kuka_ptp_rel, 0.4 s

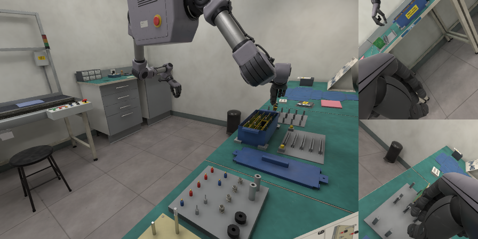R joints -18 40 110 41 -45 -2, 416 -411 120, 8 4 -100, 97 24 8, 12, tips 15 34 124, 22 61 125, 5 61 125, -11 40 66, -27 37 59. L joints 8 26 86 68 -96 -95, 408 324 72, 5 -9 -99, 10 99 -9, 8, tips 15 -35 124, 21 -58 125, 5 -58 125, -11 -40 66, -27 -38 59. Torso joints 584. Base. Camera -670 -659 427, 69 62 -36, 65 -76 -6

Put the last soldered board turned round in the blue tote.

R: PTP_REL {A1 5.00, A2 -9.86, A3 -1.42, A4 -18.48, A5 -6.77, A6 14.42}
R: GRIP(12.8)
R: SET_thumb({thumb_x -0.1, thumb_y -1.7, thumb_z 0.0})
L: GRIP(8.0)
